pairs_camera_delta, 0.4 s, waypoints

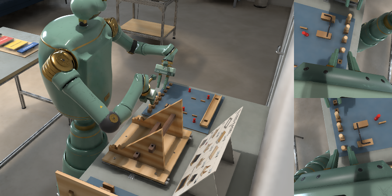R 10 18 1663, 19 46 87, 91 26 -33, 28. L 83 -67 1790, -23 97 11, -90 -26 34, 28. Base. Camera 1037, 2 -82 -56

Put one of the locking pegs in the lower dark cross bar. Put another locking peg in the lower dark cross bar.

R: position x=+0 y=+7 z=+9 rotation rx=+0.0 ry=+0.1 rz=+0.1 grip=-3 | L: position x=-3 y=+12 z=+5 rotation rx=-0.4 ry=+0.3 rz=-0.4 grip=-3 | base forward=+0 left=+0 turn_left=+0.0
